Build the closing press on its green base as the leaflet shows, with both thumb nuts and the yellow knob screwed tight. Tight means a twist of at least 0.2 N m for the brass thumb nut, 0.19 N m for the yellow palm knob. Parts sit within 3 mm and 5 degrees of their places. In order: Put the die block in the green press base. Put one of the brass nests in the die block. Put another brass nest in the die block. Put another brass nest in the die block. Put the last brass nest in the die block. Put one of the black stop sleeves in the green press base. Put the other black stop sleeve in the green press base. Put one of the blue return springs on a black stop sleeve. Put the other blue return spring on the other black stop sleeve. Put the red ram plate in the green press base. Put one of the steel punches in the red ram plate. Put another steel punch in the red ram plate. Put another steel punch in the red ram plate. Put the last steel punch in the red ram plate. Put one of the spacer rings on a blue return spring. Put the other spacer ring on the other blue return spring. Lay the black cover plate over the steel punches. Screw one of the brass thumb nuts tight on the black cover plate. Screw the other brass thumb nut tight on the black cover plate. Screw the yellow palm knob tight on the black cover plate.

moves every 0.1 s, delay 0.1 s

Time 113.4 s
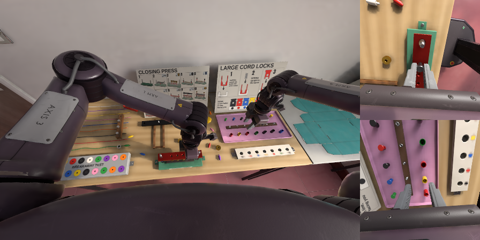C557 R595649338500600500508500400037e621547277 L513648298500600500508500400014e447547308 E498556

L499504499
L499505499
L499504499
L499503499
L499501499500499500514
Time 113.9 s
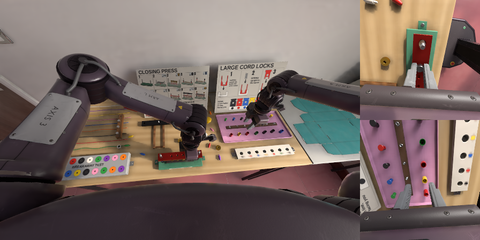C557 R595649338500600500508500400037e621547277 L513651298500600500508500400014e447549308 E498556

L499500499
hold
hold
hold
hold
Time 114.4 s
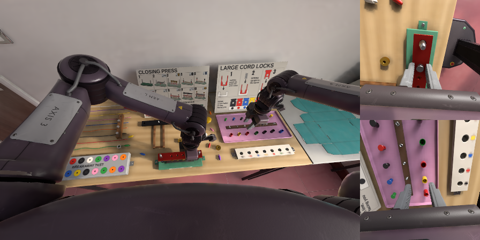C557 R595649338500600500508500400037e621547277 L513651298500600500509500400028e447550308 E498556

hold
hold
L497489499
L493479500
L481482505
L467491510500500500504e468488498
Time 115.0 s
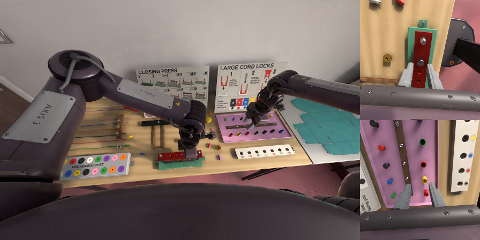C557 R595649338500600500508500400037e621547277 L511647298500600500508500400028e445547308 E498556

L453499516e458489494
L444504519
L441505519
L441504519
L441505519e453496479
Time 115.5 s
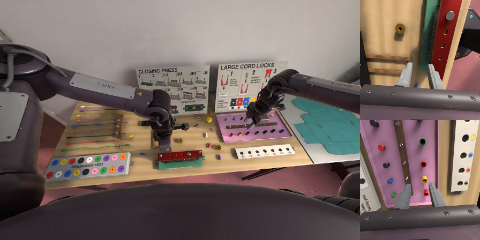C557 R595648338500600500508500400037e621546276 L484645308500600500508500400032e421542303 E498556

L441506519e458495477
L441506520e461497475
L440505520e463504473
L440505520e465510472
L440506519
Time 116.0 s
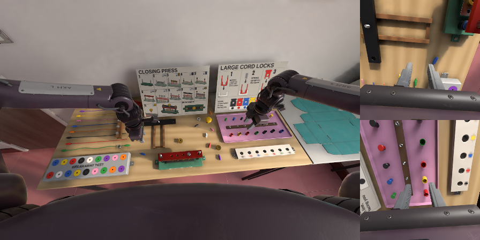C557 R595649338500600500508500400037e621547276 L451649320500600500508500400032e397542290 E498556

L441505519e478510477
L442505520
L444505518
L449504516
L462503513
